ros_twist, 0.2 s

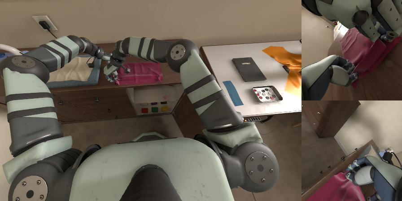R 502 179 834, 0 0 -100, -17 99 0, 0, tips 14 37 102, 20 48 105, 5 46 104, -9 36 47. L 620 185 811, 7 0 -100, -14 99 -1, 0, tips 14 -35 102, 20 -47 104, 5 -48 103, -8 -36 47. Camera 115 -4 1327, 42 -4 -91, -9 -100 0

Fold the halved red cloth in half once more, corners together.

right_twist: {linear: {x: 0.000, y: -0.010, z: 0.026}, angular: {x: 0.00, y: 0.00, z: 0.00}}
right_gripper: {position: 0.000}
right_thumb: {thumb_x: 0.000, thumb_y: 0.000, thumb_z: 0.000}
right_index: {index_x: 0.000, index_y: 0.000, index_z: 0.000}
right_middle: {middle_x: 0.000, middle_y: 0.000, middle_z: 0.000}
right_ring: {ring_x: 0.000, ring_y: 0.000, ring_z: 0.000}
left_twist: {linear: {x: -0.002, y: -0.015, z: 0.030}, angular: {x: 0.00, y: 0.00, z: 0.00}}
left_gripper: {position: 0.000}
left_thumb: {thumb_x: 0.000, thumb_y: 0.000, thumb_z: 0.000}
left_index: {index_x: 0.000, index_y: 0.000, index_z: 0.000}
left_middle: {middle_x: 0.000, middle_y: 0.000, middle_z: 0.000}
left_ring: {ring_x: 0.000, ring_y: 0.000, ring_z: 0.000}
